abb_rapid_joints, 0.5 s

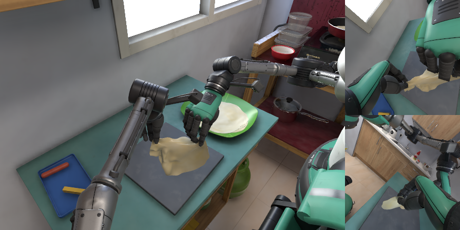R joints 72 42 -63 115 105 -60 -36, 381 38 156, -4 28 -96, -14 95 29, 0, tips 15 40 124, 21 53 126, 4 51 125, -13 47 121, -28 49 109. L joints 101 57 -87 117 80 -65 27, 482 118 159, -7 6 -100, -80 59 9, 0, tips 16 -39 126, 21 -52 126, 4 -48 126, -12 -47 122, -27 -49 110. Torso joints 228. Base. Camera 150 411 611, 51 -57 -65, -74 -67 0
T_ROB_R: MoveAbsJ [71.8,41.6,-63.3,115.1,104.8,-59.8,-35.6], vmax, fine, tool0;
T_ROB_R: g_MoveTo 0.0;
T_ROB_R: Set_thumb [15.0,39.8,124.4];
T_ROB_R: Set_index [21.0,52.9,126.3];
T_ROB_R: Set_middle [4.0,51.5,125.4];
T_ROB_R: Set_ring [-12.6,46.9,121.3];
T_ROB_R: Set_little [-27.8,49.3,109.4];
T_ROB_L: MoveAbsJ [101.4,57.1,-87.1,117.3,80.3,-65.5,26.7], vmax, fine, tool0;
T_ROB_L: g_MoveTo 0.0;
T_ROB_L: Set_thumb [16.3,-38.9,125.7];
T_ROB_L: Set_index [21.2,-52.3,126.2];
T_ROB_L: Set_middle [4.0,-48.2,126.1];
T_ROB_L: Set_ring [-12.2,-47.1,121.7];
T_ROB_L: Set_little [-27.3,-48.9,109.6];
Set_torso [228.5];
Set_base [0.0,0.0,0.0];

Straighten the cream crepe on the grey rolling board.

T_ROB_R: MoveAbsJ [76.9,34.7,-63.6,112.0,105.0,-63.6,-32.1], vmax, fine, tool0;
T_ROB_R: Set_thumb [15.8,48.3,122.1];
T_ROB_R: Set_index [20.5,47.5,124.0];
T_ROB_R: Set_middle [4.2,50.6,124.9];
T_ROB_R: Set_ring [-12.4,47.2,120.9];
T_ROB_R: Set_little [-27.8,49.2,109.4];
T_ROB_L: MoveAbsJ [103.5,62.7,-84.8,118.5,87.1,-66.3,18.1], vmax, fine, tool0;
T_ROB_L: Set_thumb [16.1,-50.8,121.6];
T_ROB_L: Set_index [20.6,-46.2,123.9];
T_ROB_L: Set_middle [4.2,-44.7,124.6];
T_ROB_L: Set_ring [-12.2,-47.4,121.7];
T_ROB_L: Set_little [-27.3,-49.2,109.6];
Set_torso [230.6];
Set_base [0.1,0.0,0.0];
